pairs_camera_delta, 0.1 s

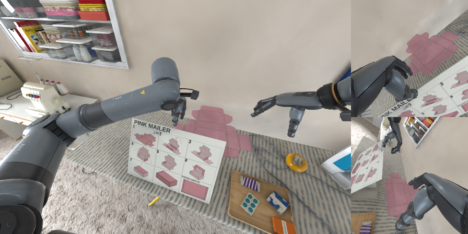R 329 18 436, -2 71 71, -60 -58 56, 96, tips 17 -13 122, 29 106 123, 6 107 125, -18 107 121. L 9 8 528, -6 85 51, -32 47 -82, 41, tips 17 -19 124, 26 -75 125, 6 -76 125, -15 -77 121. Base. Head 9 42. Camera 1575, 0 -74 -67

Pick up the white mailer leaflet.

R: position x=+0 y=+0 z=+0 thumb thumb_x=+0 thumb_y=+0 thumb_z=+0 index index_x=+0 index_y=+0 index_z=+0 middle middle_x=+0 middle_y=+0 middle_z=+0 ring ring_x=+0 ring_y=+0 ring_z=+0 | L: position x=+0 y=+0 z=+0 grip=+2 thumb thumb_x=+0 thumb_y=+2 thumb_z=+0 index index_x=+0 index_y=-2 index_z=+0 middle middle_x=+0 middle_y=+0 middle_z=+0 ring ring_x=+0 ring_y=+0 ring_z=+0
